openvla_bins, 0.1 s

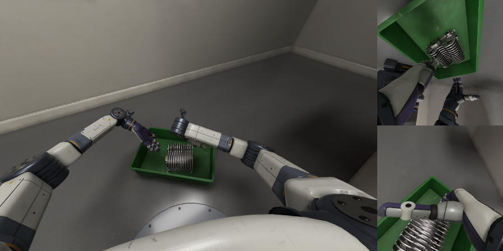R 18 90 731, -24 44 87, 97 9 22, 66, tips 112 -13 60, 20 67 124, 4 68 123, -12 68 120, -34 117 93. L -152 41 677, 100 -1 2, 0 -87 -50, 28, tips 56 -104 74, 26 -141 100, 5 -152 102, -17 -142 101, -40 -124 84. Head -12 48. Camera 805, 0 -67 -74

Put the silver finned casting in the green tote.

129 124 122 128 128 128 175 128 128 128 128 128 128 128 128 128 128 128 128 128 128 128 128 123 122 128 128 128 76 128 128 128 128 128 128 128 128 128 128 128 128 128 128 128 128 128
